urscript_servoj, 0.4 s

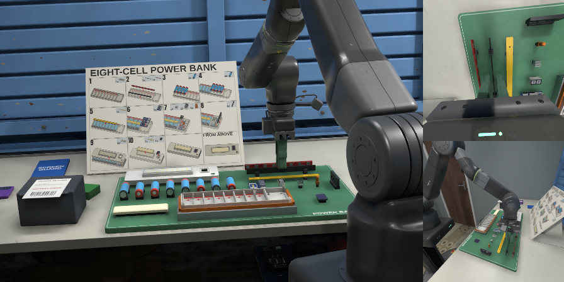R joints 1 56 68 0 55 -78, 661 -75 45, 1 0 -100, -97 22 -1, 14. Torso joints 474. Camera -613 470 476, 93 -27 -26, -29 -96 -4
servoj([0.0157, 0.9801, 1.1954, -0.0021, 0.9518, -1.3605])
rq_move(223)
set_torso([0.474])

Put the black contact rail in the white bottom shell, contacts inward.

servoj([0.0158, 0.9877, 1.1940, -0.0024, 0.9461, -1.3521])
rq_move(255)
